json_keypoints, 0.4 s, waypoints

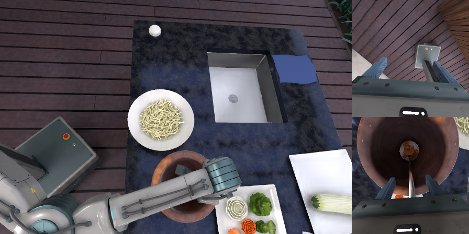R 424 -832 1153, 1 -2 -100, 83 56 -1, 72. L 450 377 1363, 0 0 -100, 0 -100 0, 110. Camera 268 -760 1840, 36 20 -91, 68 -73 11
{"right": {"points": [423.3, -829.0, 1272.8, 386.0, -857.0, 1153.1, 462.2, -806.1, 1152.5]}, "left": {"points": [450.7, 377.0, 1483.2, 450.4, 312.1, 1363.2, 450.4, 442.1, 1363.3]}}

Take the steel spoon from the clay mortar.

{"right": {"points": [423.5, -831.6, 1192.4, 407.0, -851.6, 1072.6, 448.6, -823.8, 1072.7]}, "left": {"points": [450.6, 377.0, 1483.3, 450.5, 312.0, 1363.2, 450.5, 442.0, 1363.3]}}
